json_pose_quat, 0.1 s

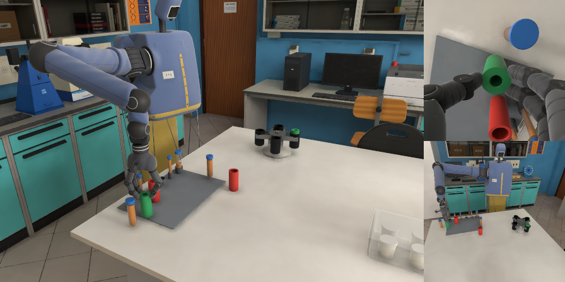R 724 -562 1010, 0 0 -100, -83 -56 1, 32, tips 0 -27 175, 15 28 177, -15 27 177. Base. Camera 1724 -1063 1666, -71 59 -38, 65 76 -2
{"arm": {"position": [0.724, -0.562, 1.010], "rotation": [0.002, 0.884, -0.467, -0.001], "gripper": 0.032, "thumb": [0.000, -0.027, 0.175], "index": [0.015, 0.028, 0.177], "middle": [-0.015, 0.027, 0.177]}, "base": [0.000, 0.000, 0.000]}

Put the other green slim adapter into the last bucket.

{"arm": {"position": [0.724, -0.560, 1.036], "gripper": 0.017, "thumb": [0.000, -0.005, 0.167], "index": [0.015, 0.008, 0.172], "middle": [-0.015, 0.009, 0.172]}}
